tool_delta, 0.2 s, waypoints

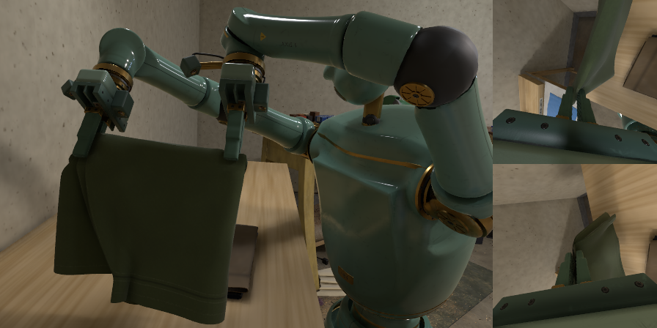R -245 141 533, -8 74 -67, 9 67 73, 7. L -14 125 507, -6 85 -53, 10 53 84, 9. Base. Camera 1231, 1 27 96, 100 -6 0

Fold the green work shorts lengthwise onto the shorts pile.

R500509506500499499499 L501507508500500500497
